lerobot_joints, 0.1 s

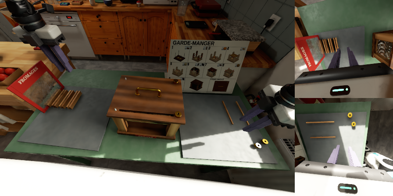R joints 88 81 -94 118 87 -85 -45, 371 -377 122, 1 1 -100, -99 13 0, 36. L joints 118 57 -116 80 -75 91 19, 506 411 237, 0 0 -100, -1 -100 0, 27. Torso joints 404. Base. Head 6 53. Camera 144 7 545, 60 6 -80, 10 -99 0
{"right_j1.pos": 88.4, "right_j2.pos": 80.7, "right_j3.pos": -93.5, "right_j4.pos": 117.9, "right_j5.pos": 87.4, "right_j6.pos": -85.2, "right_j7.pos": -45.1, "right_grip.pos": 28, "left_j1.pos": 118.0, "left_j2.pos": 57.3, "left_j3.pos": -115.8, "left_j4.pos": 79.7, "left_j5.pos": -75.1, "left_j6.pos": 90.6, "left_j7.pos": 18.7, "left_grip.pos": 21, "t1.pos": 403.6, "forward.pos": 0.0, "left.pos": 0.0, "turn_left.pos": 0.0, "pan.pos": 5.7, "tilt.pos": 52.7}

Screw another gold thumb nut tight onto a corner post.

{"right_j1.pos": 85.9, "right_j2.pos": 85.8, "right_j3.pos": -94.5, "right_j4.pos": 117.5, "right_j5.pos": 85.9, "right_j6.pos": -82.1, "right_j7.pos": -59.0, "right_grip.pos": 28, "left_j1.pos": 118.0, "left_j2.pos": 57.3, "left_j3.pos": -115.9, "left_j4.pos": 79.7, "left_j5.pos": -75.1, "left_j6.pos": 90.6, "left_j7.pos": 18.7, "left_grip.pos": 21, "t1.pos": 403.6, "forward.pos": 0.0, "left.pos": 0.0, "turn_left.pos": 0.0, "pan.pos": 5.7, "tilt.pos": 52.7}
